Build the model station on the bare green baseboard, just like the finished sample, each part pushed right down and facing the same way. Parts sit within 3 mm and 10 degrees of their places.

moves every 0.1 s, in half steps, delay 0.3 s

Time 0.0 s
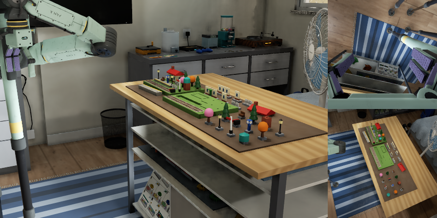C517 R386566564500600500429500570120e445546618

hold
B501499500
B502496500
B504491500
B507486500
B510482500
B512478500
B513474501
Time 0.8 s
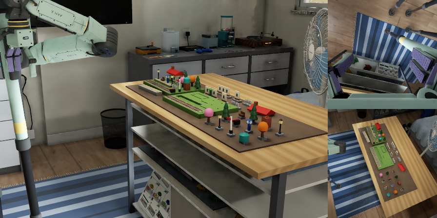C517 R387566564500600500429500570120e447546617

B515470501
B517466501
B519463500
B520461500
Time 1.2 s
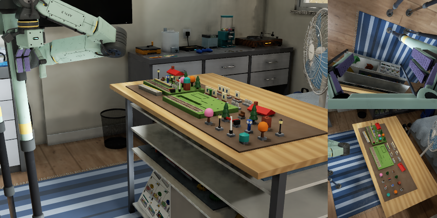C517 R397566561500600500428500570120e456546615

B521458500
B522457501
B523455501
B523455501
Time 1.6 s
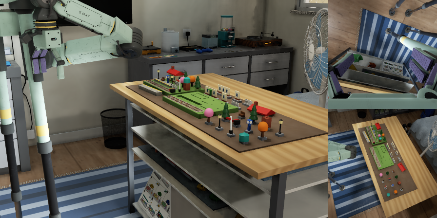C517 R413566556500600500428500570120e472546610

B523455500
B523455500
B523455500
B523455501
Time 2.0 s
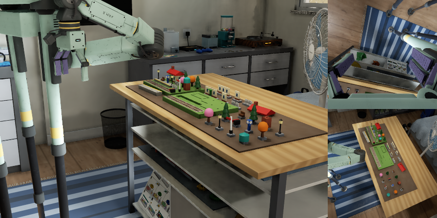C517 R433566550500600500428500570120e492546604

B522458501
B521459501
B520462500
B519464500
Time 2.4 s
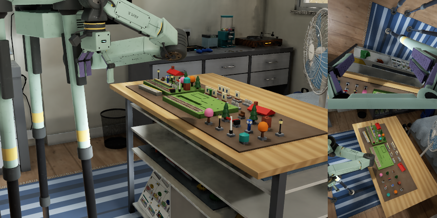C517 R453566544500600500428500570120e512546598

B517467500
B515471501
B513474501
B511479500
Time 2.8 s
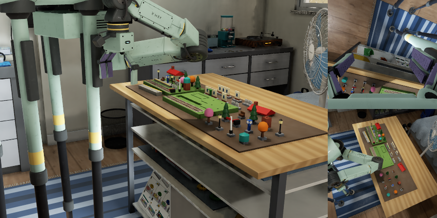C517 R471566538500600500428500569120e530546593

B508483500
B506487500
B504492500
hold
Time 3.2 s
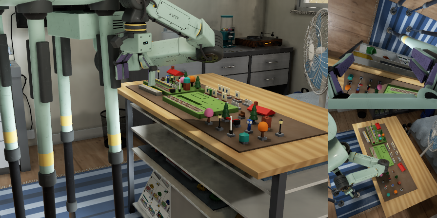C517 R484566535500600500428500569120e543546589

hold
hold
hold
hold
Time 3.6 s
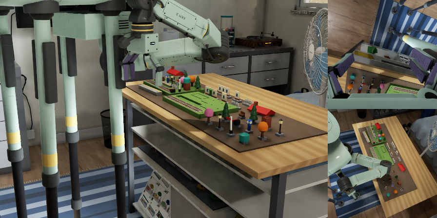C517 R487566534500600500428500569120e546546588

E506506
E525523
E548543
E560554
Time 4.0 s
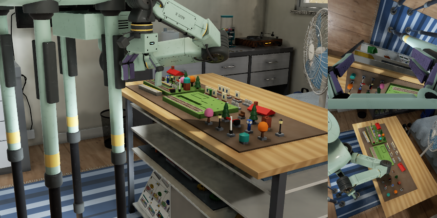C517 R486566534500600500428500569120e545546588

E550545
hold
hold
hold
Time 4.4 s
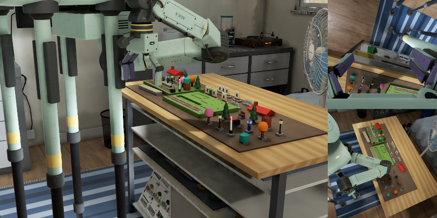C517 R486566534500600500428500569120e545546588

hold
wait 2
R523502516500494500487e507486548
R549506536500488500473e509468600
R578510559500482500500e502454655
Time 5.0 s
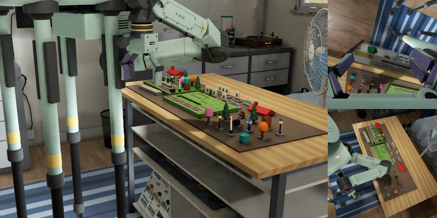C517 R486566534500600500428500569120e545546588

R592512572500478500463e483446683
R598514582500476500500e459442692
R596516590500474500465e444460677
R589518600500472500500e432476665
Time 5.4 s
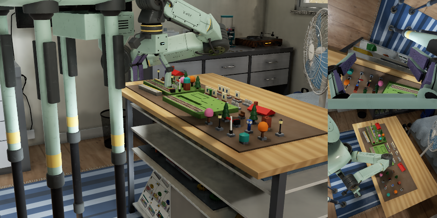C517 R496567540500600500423500564110e546541607

R581520611500470500470e422494653
R569520621500470500500e407496644
R559520629501470498475e398508635
R540520631501470498500e382502620
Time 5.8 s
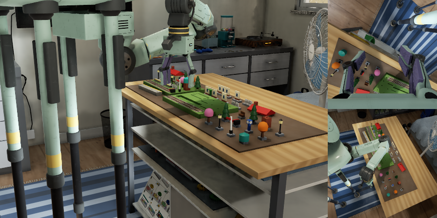C517 R515571559500600500412500548074e536533644

R521522629503472499500e382516607
R504522631503472499500e364508595
R493520632502474501500e356514583
R484518632502474501500e342506567
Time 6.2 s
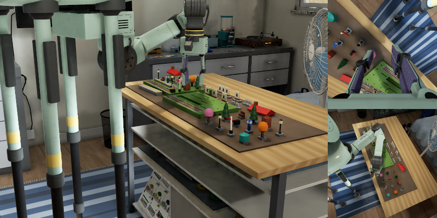C517 R528575585500600499404500529040e515534672

R479518632502474501500e334504552
R471518631503474499500e328498531
R461516633503476499500e331510517
R453518631502476501500e331506499
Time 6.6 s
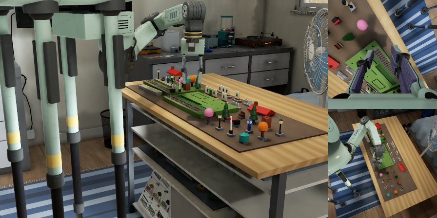C517 R527579613500600499400500510040e485537691

R449518626502476501500e345518488
R445516625502476501500e354506470
R441516625502476501500e367508461
R441514625502478501500e384504456
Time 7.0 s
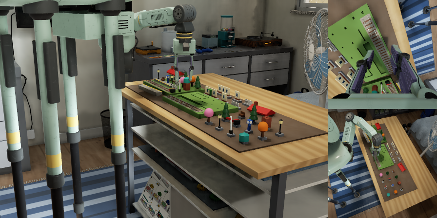C517 R519583640500600499400500492040e449538695

R441514620502478501500e401494451
R439512619502478501500e420496454
R433512621502478501500
R432512620503478499500
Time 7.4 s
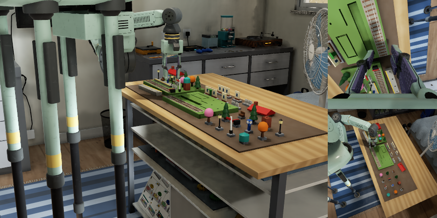C517 R507587666500600499403500475040e421541687

R433516618502478501500
R435520613502480501500
R440528604502482501500
R451548585504484502500
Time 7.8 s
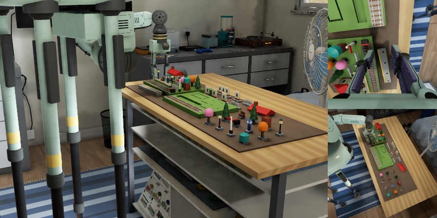C517 R494589691500600499408500460040e405543679

R469564558504490502500
R487568531502494501500
R498554513
R503530504
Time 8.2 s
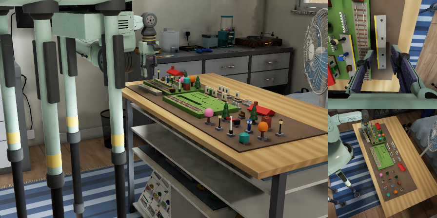C517 R480597713500600499415500448040e399550675

hold
R501502498
hold
hold
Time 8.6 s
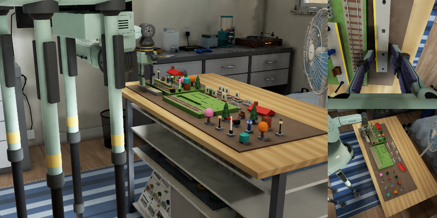C517 R479607716500600499416500446040e399554676

R504506500
R504512500
R504516500
R502516501
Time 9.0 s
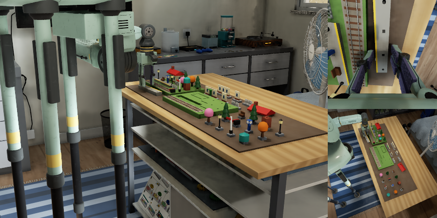C517 R479607716500600500416500446040e399554675

R502512501
R500508500500500500482
R501504498
hold
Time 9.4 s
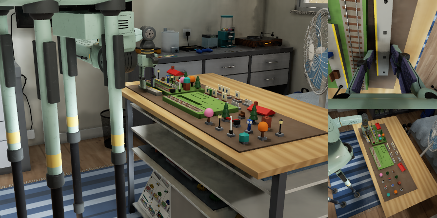C517 R480610716500600500416500446040e399556676

R500500500
hold
hold
R500496500
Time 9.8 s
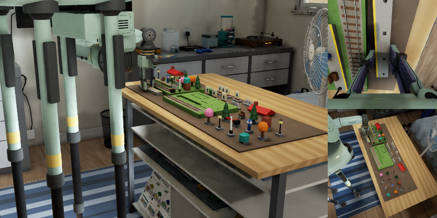C517 R480611716500600500416500446032e399556676

R502478501
R502454501
R503428499
R504412493500494500500
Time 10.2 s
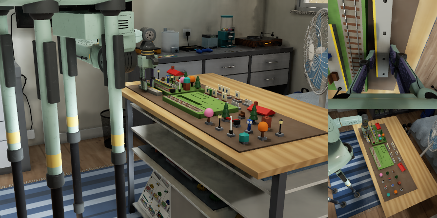C517 R480611716500600500416500446031e399556676

R518420478500468500500
R532438458500442500500
R542462447500426500500
R544476442500420500500
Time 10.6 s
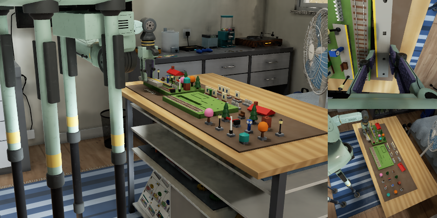C517 R481597715500600500416500445031e400549676

R546488443498418499500
R546496443498418499500
R546500443498416499500
R547500441500416500500
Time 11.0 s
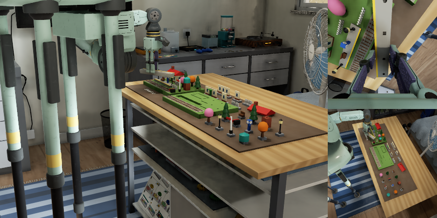C517 R488588705500600501452500412031e404539676

R546500443501416498500e530486515
R548500443499416497500e534498521
R545502444499416497500e537506525
R544502446500418500500e542506528
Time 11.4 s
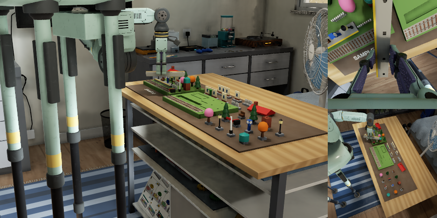C517 R498587693499600500509500400031e410530677

R545502444500418500500e543502526
R547500445498418499500e551496523
R546498443498418499500e554494522
R545500440500418500500e556502526
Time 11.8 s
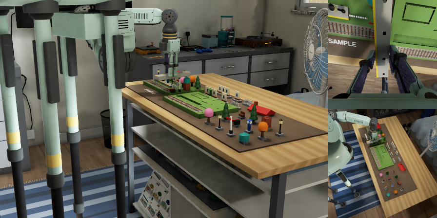C517 R508588681500600501564501423031e418530682

R545504440500416500500e562504524
R545510440500416500500e565506523
R544516442498416499500e569514523
R544526446499420497500e567510518
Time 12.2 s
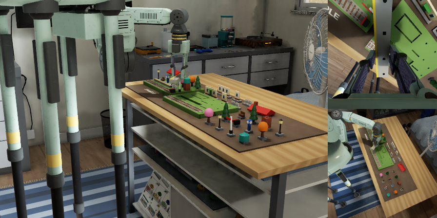C517 R517588669500600500596501472031e429529687

R536548460501438498500e555504511
R525564472500460500500
R512562486498480499500
R503550495
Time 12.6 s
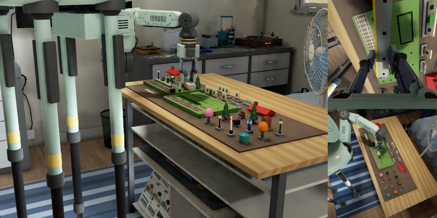C517 R527591657500600500595500531031e443530691

R497528501
R497512501
R499504502
hold
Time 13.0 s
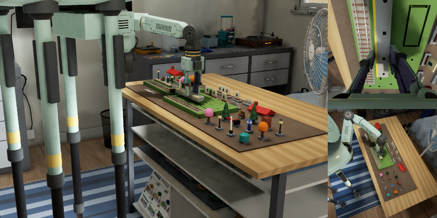C517 R530604653500600500588501548031e450533693

hold
hold
R499502502
R496504503
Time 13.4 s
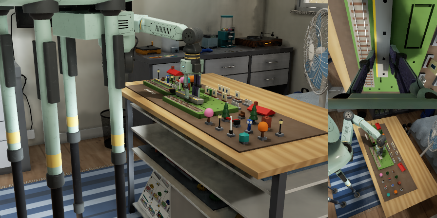C517 R530605654500600500588500548031e449533693

R496506503
R497508501
R499508502
R500508500
R500508500
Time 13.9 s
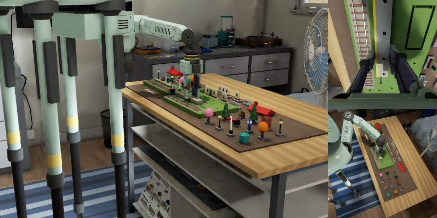C517 R529606654500600500588500548031e449534693

R500508500
R500506500
R500504500
hold
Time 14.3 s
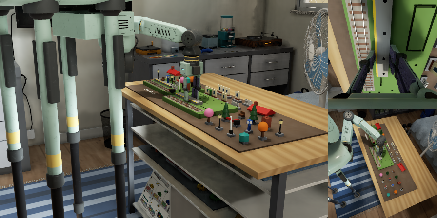C517 R529608654500600500588500548031e449534694

R500504500500500500500
hold
R500500500
hold
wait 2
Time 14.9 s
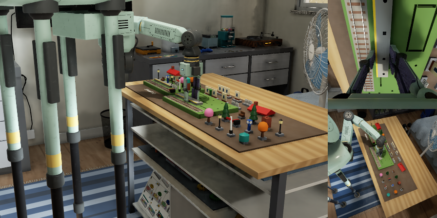C517 R529608654500600500588500548031e449535694

R500500500500500500515
R500500500500500500508
hold
hold
R502494501500502500500
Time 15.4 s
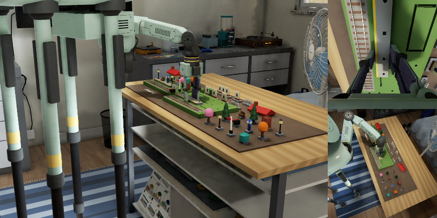C517 R529608654500600500588500548035e449534694

R501476503500506500500
R507464504500520500476
R518466504500548500500
R529476505500570500500
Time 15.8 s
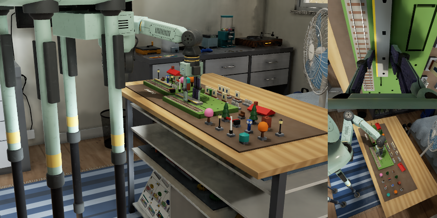C517 R529608654500600500588500547040e449534694

R534482508500582500500
R534486508500582500500
R535490506500584500500e536528509
R533492505500584500500e537526507
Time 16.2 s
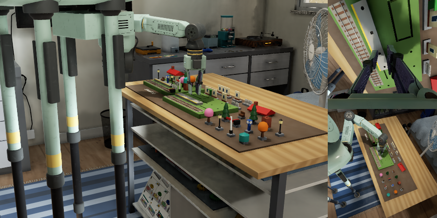C517 R534601655500600500599500512017e451534694

R533492505500584500500e535524506
R532492507501584498500e531522504
R534494508501584498500e532520503
R533496510500584500500e535520502
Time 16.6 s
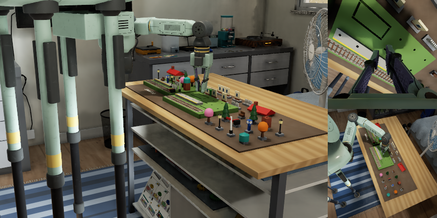C517 R541599657500600499588500453016e458539695

R534496508500586500500e535522502
R534498508500586500500
R535498506501582498500
R535498506501584498500
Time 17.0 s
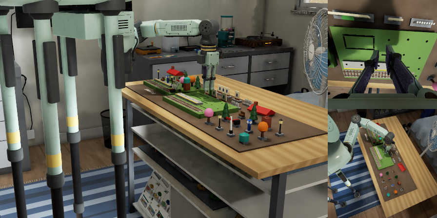C517 R548597658500600499545500411016e465544696

R535498506501584498500
R533500505500584500500
R533502505500586500500
R535504506501584498500
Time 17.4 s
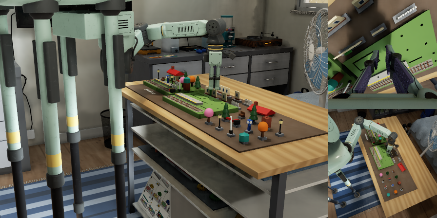C517 R555597660500600500487500401016e472547696

R533506505501582498500
R529510505500572500500
R520516505500556500500
R512516504501536498500
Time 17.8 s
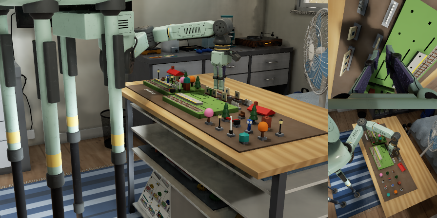C517 R562597661500600500433500426016e479550695

R505510503501518498500
R502502501
hold
hold
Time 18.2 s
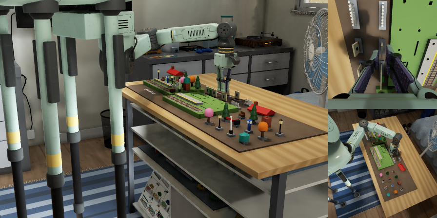C517 R566600662500600500411500454016e482553694

R500510500
R500518500
R500522500
R500518500
R500514500
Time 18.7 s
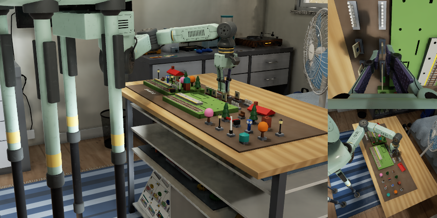C517 R566602662500600500411500455016e482554694

R500508500502500501484
R500504500
R500502500500500500500
R500500500
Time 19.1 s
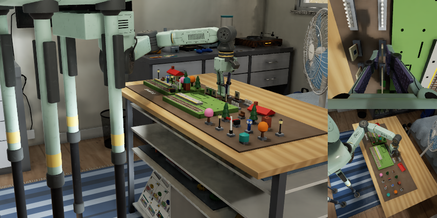C517 R566605662500600500411500455016e482555695

hold
hold
R500496500
R500478500e503498499
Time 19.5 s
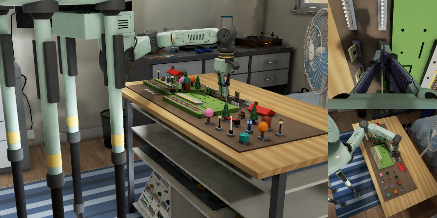C517 R566605662500600500411500455004e482555695

R498458504500494500500
R481456515500470500500
R463464529500446500500e453448506
R450480538500428500500e437448507
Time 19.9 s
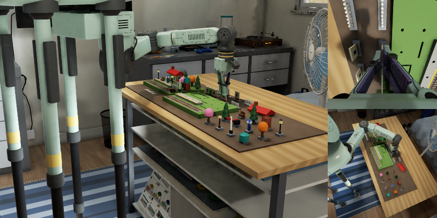C517 R566604662500600500411500455003e482555695

R447492540500418500500e432466507
R446504538499416502500e435484506
R445506540499416502500e436488504
R446506538500416500500
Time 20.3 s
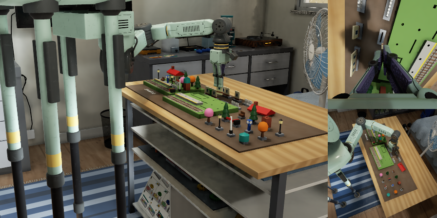C517 R558596668500600501437501423003e471546696

R447504540500416500500
R446506542500416500500
R447506540500420500500
R457506528500438500500
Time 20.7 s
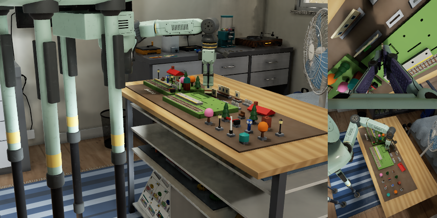C517 R548597675500600500485500401003e461544696

R469504518499456502500
R485506508499478502500
R494508504
hold
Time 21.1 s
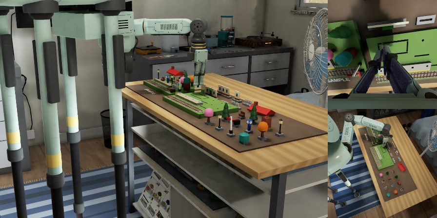C517 R538598683501600500539500408003e448542695

hold
hold
R500502500
R498508499
